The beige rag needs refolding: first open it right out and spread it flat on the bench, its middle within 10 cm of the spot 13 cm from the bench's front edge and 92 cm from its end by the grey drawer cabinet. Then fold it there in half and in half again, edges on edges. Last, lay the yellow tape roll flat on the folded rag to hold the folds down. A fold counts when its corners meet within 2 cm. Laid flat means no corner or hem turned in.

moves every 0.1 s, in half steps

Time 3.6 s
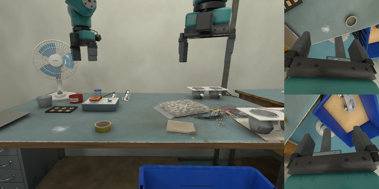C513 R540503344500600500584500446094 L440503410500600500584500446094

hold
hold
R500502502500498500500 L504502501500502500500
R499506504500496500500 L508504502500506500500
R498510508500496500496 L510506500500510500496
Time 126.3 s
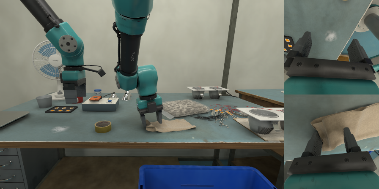C513 R512566391516599503596484522055 L437540389500600500504500400090

R507490504504500489500
R508490502502500488500
R508492502502500488500
R510492502502500488500
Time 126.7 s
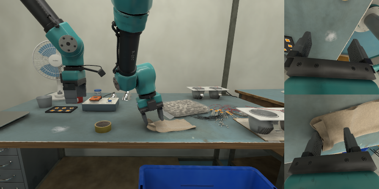C513 R514564391525597506594474521055 L437540389500600500504500400090

R510492502502500490500
R510492502502500490500
R510496502502500492500
R508498502
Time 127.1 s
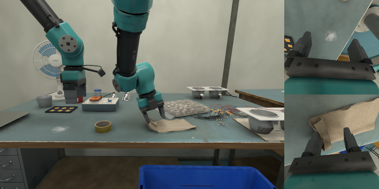C513 R516562392531595507593468521055 L437540389500600500504500400090

R504500501500500498500
hold
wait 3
R502502500
R504506501
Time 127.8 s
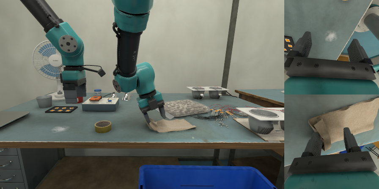C513 R516563392532595507592468521055 L437540389500600500504500400090

R504508501
R502508500
R502508500
R502508500
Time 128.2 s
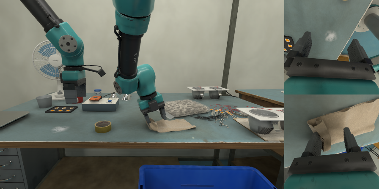C513 R517564392532595507592468521055 L437540389500600500504500400090

R500508500
R500506500
R500504498
hold
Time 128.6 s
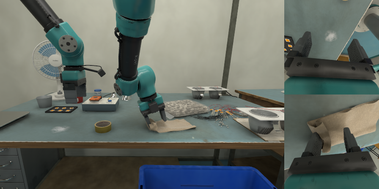C513 R517566392532595507592468521055 L437540389500600500504500400090

hold
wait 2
R500498502500500500495
R498496502
R496496499500500500491
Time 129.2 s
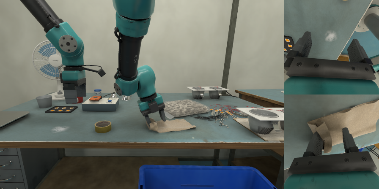C513 R517565392532595507592468521050 L437540389500600500504500400090

R495496497
R494496499500500500494
R494496499
R494496499500500500494
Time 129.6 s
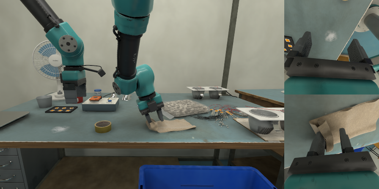C513 R516564392532595507592468521038 L437540389500600500504500400090

R492498498
R492498498500500500496
R494498499
R496500499
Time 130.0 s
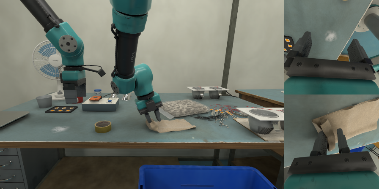C513 R514564391532595507592467521028 L437540389500600500504500400090

hold
hold
hold
R498498502500500502504
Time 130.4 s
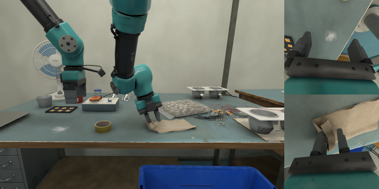C513 R514564391532595507592468521028 L437540389500600500504500400090

R496498501499500504510
R492498498499500506500
R491498496498500508506
R489498496498500512500
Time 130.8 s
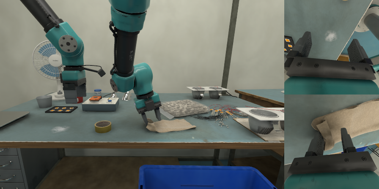C513 R512564391528596506594472521044 L437540389500600500504500400090

R488502498497500514506
R488504498497500514500
R488508498497500514500
R488510498495500513500
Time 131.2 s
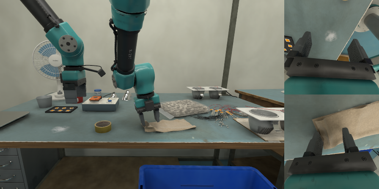C513 R510564390518598504596482521050 L437540389500600500504500400090

R488516498495500513500
R492516498498500512500
R496516499498500510500
R498514500499500506500
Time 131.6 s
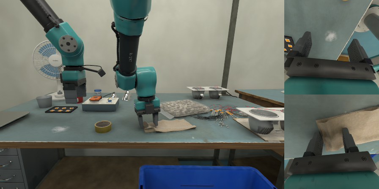C513 R508568390508600502597491522050 L437540389500600500504500400090

R500512500499500504500
hold
R500502500
hold
hold
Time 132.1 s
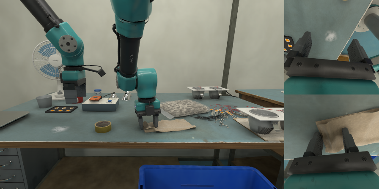C513 R508569390507600502597493522050 L437540389500600500504500400090

R498502500500500502496
R496502499499500504500
R498504500
R500506500500500500496
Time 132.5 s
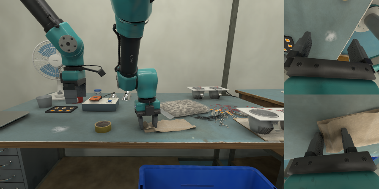C513 R508569390505600501597495522042 L437540389500600500504500400090

R502506500
R504506501500500498496
R504506501
R504506501500500498495
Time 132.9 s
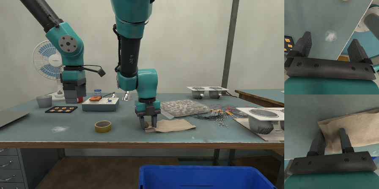C513 R508569390506600501597494522038 L437540389500600500504500400090

R506506501
R506506499500500498496
R506506499501500496500
R506506501501500496496
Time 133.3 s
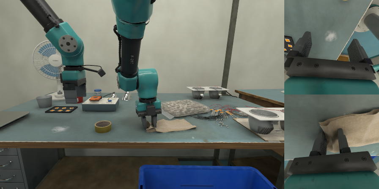C513 R509570390508600501597492522026 L437540389500600500504500400090

R506506501
R506506501503500496496
R506506501
R504506501501500496500
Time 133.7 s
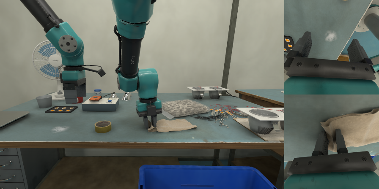C513 R510570391509600502597491521022 L437540389500600500504500400090

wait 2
R502506498
hold
R502506500502500500496
R502506500
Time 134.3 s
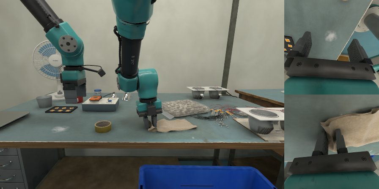C513 R510570391510599502597490521022 L437540389500600500504500400090

R504506501500500500495
R506506501
R506506501500500500497
R506506499
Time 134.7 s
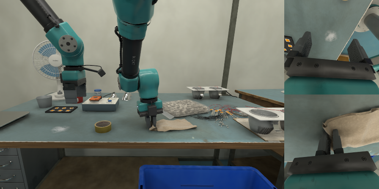C513 R511570391510600502597490521011 L437540389500600500504500400090

R506504499500500500496
R508504500
R506504501
hold
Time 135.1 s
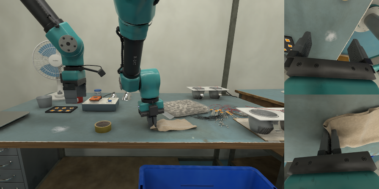C513 R512570391510600502597490521005 L437540389500600500504500400090

hold
R502502498
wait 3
R502500500
R502496500
R504490501500500502500
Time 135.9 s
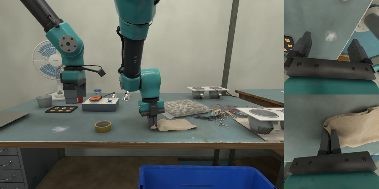C513 R513569391510600502597490521004 L437540389500600500504500400090

R506482501
R508480502499500504500
R507480504499500506500
R511480504498500508500
